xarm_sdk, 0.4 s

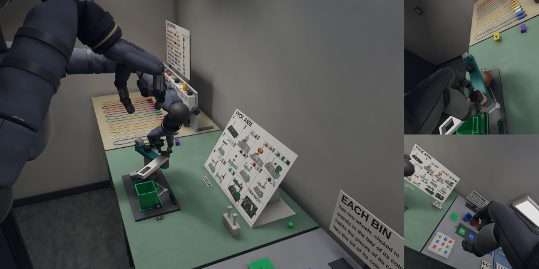R 420 -301 557, 0 0 -100, 98 19 0, 23, tips 14 21 124, 15 74 125, 6 43 74, -10 40 66, -21 39 59. L 473 131 188, 0 0 -100, 61 -80 0, 17, tips 16 -24 124, 15 -68 125, 7 -44 65, -10 -42 57, -22 -41 51. Base. Camera 426 -872 788, 17 87 -47, 98 -18 1
right.set_servo_cartesian([420.3, -300.8, 556.8, 180.0, -0.1, 101.1])
right.set_gripper_position(202)
right.move_thumb(14.5, 20.7, 124.1)
right.move_index(14.8, 73.6, 125.1)
right.move_middle(6.4, 43.3, 74.0)
right.move_ring(-9.8, 39.9, 65.7)
right.move_little(-21.1, 38.7, 59.3)
left.set_servo_cartesian([473.2, 131.2, 188.1, -179.9, 0.1, 37.2])
left.set_gripper_position(149)
left.move_thumb(16.3, -24.3, 124.1)
left.move_index(15.2, -68.3, 124.9)
left.move_middle(6.9, -44.1, 65.4)
left.move_ring(-10.4, -42.4, 56.7)
left.move_little(-22.1, -41.3, 51.2)
base.move(0.0, 0.0, 0.0)

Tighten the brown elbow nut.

right.set_servo_cartesian([420.4, -300.6, 556.8, 180.0, -0.1, 101.1])
right.set_gripper_position(205)
right.move_thumb(14.6, 20.6, 124.2)
right.move_index(14.8, 73.3, 125.1)
right.move_middle(6.3, 43.7, 73.4)
right.move_ring(-9.9, 40.0, 65.7)
right.move_little(-20.8, 38.6, 59.2)
left.set_servo_cartesian([474.6, 131.4, 191.4, -180.0, 0.0, 75.7])
left.set_gripper_position(169)
left.move_thumb(15.3, -23.3, 124.1)
left.move_index(15.2, -69.7, 124.9)
left.move_middle(5.8, -43.8, 73.1)
left.move_ring(-9.4, -39.3, 64.2)
left.move_little(-21.0, -38.8, 58.1)
base.move(0.2, 0.0, 0.0)
